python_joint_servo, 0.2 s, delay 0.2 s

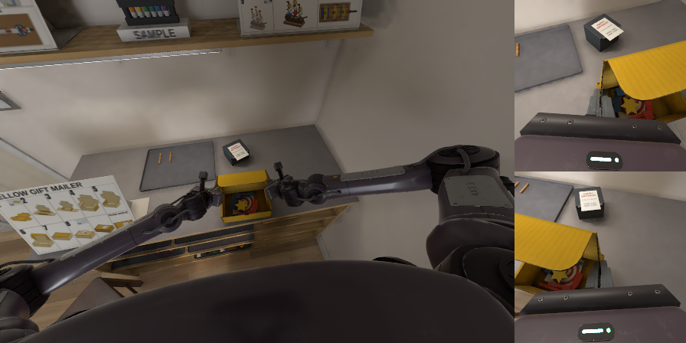R joints 69 50 -115 111 -4 -47 -87, 506 -127 973, 68 17 -72, 32 -94 8, 3. L joints 30 49 -71 109 -5 -48 -116, 508 109 968, 67 -19 -72, -34 -94 -7, 3. Torso joints 904. Base. Head -9 54. Camera 127 -11 1605, 57 -9 -82, -15 -99 0
right.servo_j([1.208, 0.880, -2.012, 1.939, -0.065, -0.815, -1.527])
right.gripper.move(0.003)
left.servo_j([0.516, 0.855, -1.232, 1.907, -0.088, -0.841, -2.018])
left.gripper.move(0.003)
torso.move(0.904)
base.move(0.000, 0.000, 0.000)
head.move(-0.150, 0.950)

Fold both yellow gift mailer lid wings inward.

right.servo_j([1.142, 0.797, -2.040, 1.927, 0.127, -1.008, -1.490])
right.gripper.move(0.004)
left.servo_j([0.512, 0.774, -1.370, 1.885, 0.290, -0.971, -2.109])
left.gripper.move(0.004)
